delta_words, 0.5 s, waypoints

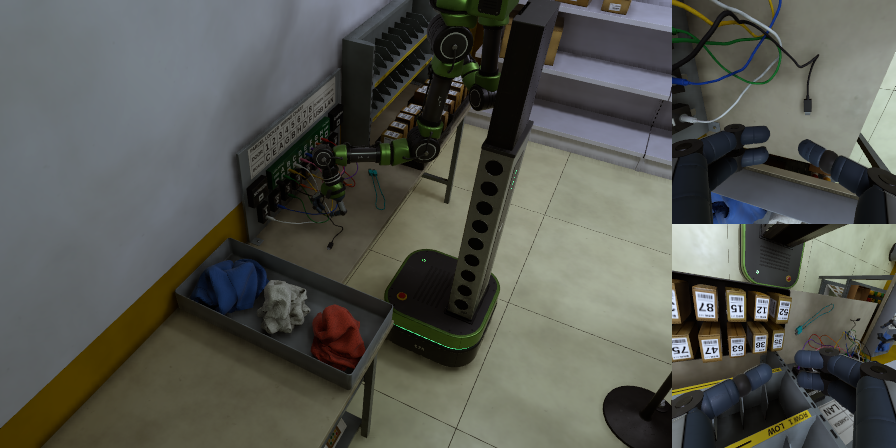R 416 1123 2191, -32 88 -35, -21 -43 -88, 22, tips 0 -20 130, 12 18 131, -12 19 130. L -26 1340 1549, -23 97 0, 86 20 -47, 27, tips 0 22 130, 12 -22 130, -12 -22 130. Base. Camera 1490, 1 67 74, 100 -1 0

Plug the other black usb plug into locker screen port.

R right 0 close 1t500500500i500500500m500500500 L right 16 down 120 near 13 tipnear 3 ccw 10 tipright 9 close 1t500500500i500500500m500500500 B500500500
